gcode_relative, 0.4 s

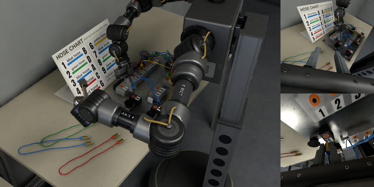R 373 79 94, -44 24 -87, -49 -87 0, 13. L 385 436 329, 30 -81 -50, -94 -34 0, 40. Base. Camera -114 1291 1232, 26 -70 -67, -93 -36 1

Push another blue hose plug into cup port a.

T1 G91 G1 X-0.4 Y-0.2 Z-9.4 A0.0 B0.0 C0.0 S0.4
